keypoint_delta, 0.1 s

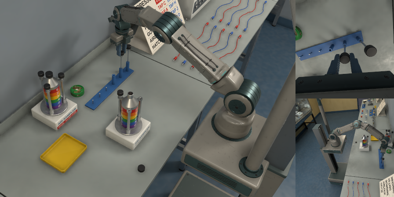R -45 1072 1376, 0 100 0, 70 0 72, 25. Base. Camera 1249, 6 71 70, 100 -8 0

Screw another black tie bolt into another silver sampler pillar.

R500496499517499519483499483 B500500500
